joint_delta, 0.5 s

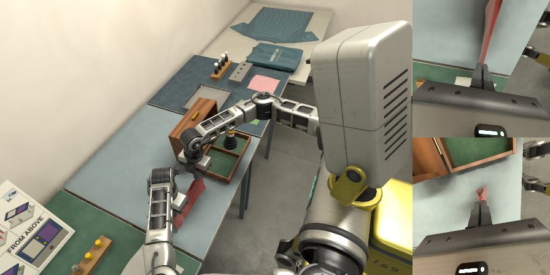R joints 81 18 -87 79 -98 89 -29, 492 -52 110, 0 0 -100, -100 0 0, 3. L joints 80 28 -86 85 82 -89 -33, 492 113 109, 0 0 -100, -100 0 0, 2. Torso joints 469. Base. Camera 159 388 910, 36 -58 -73, -88 -47 -6

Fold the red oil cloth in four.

R500499499499499500500497 L500499500499500499500498
